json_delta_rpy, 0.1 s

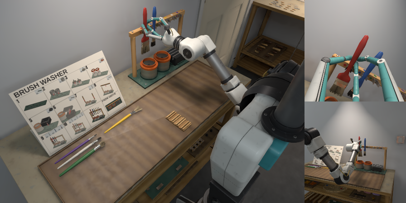R 725 -330 320, 100 0 3, 0 -100 0, 13, tips 0 -17 199, 7 8 197, -7 8 197. Base. Camera -30 386 851, 49 -50 -72, -70 -71 2

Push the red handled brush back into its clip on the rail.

{"arm": {"position": {"x": 0.8, "y": -0.4, "z": 0.0}, "rotation": {"roll": 0.3, "pitch": 0.4, "yaw": 0.9}, "grip": 0.00}}
